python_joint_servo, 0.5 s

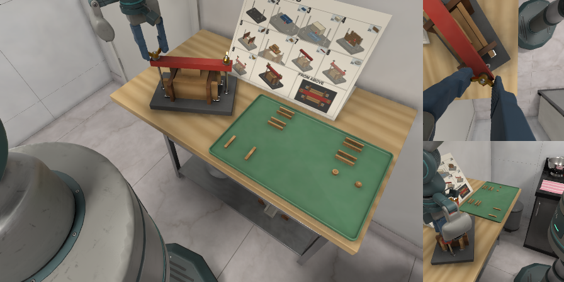R joints -19 46 101 0 33 -36, 557 182 968, -1 -1 -100, -83 56 0, 42. Torso joints 334. Camera 47 -293 1412, 53 29 -80, 43 -90 -5
arm.servo_j([-0.334, 0.806, 1.767, -0.008, 0.573, -0.635])
arm.gripper.move(0.042)
torso.move(0.334)

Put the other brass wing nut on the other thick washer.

arm.servo_j([-0.340, 0.820, 1.740, -0.001, 0.584, -0.263])
arm.gripper.move(0.036)
